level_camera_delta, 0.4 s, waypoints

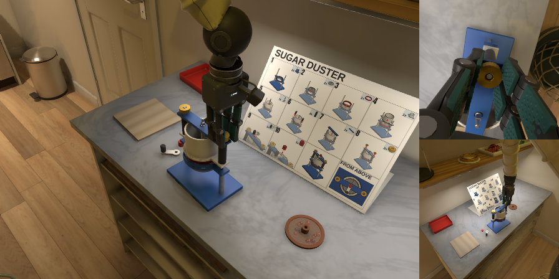R 30 465 564, 0 100 1, -81 0 -58, 24. Base. Camera 680, 0 65 76, 100 0 0

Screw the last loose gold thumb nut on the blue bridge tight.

R500499499499605500491 B500500500
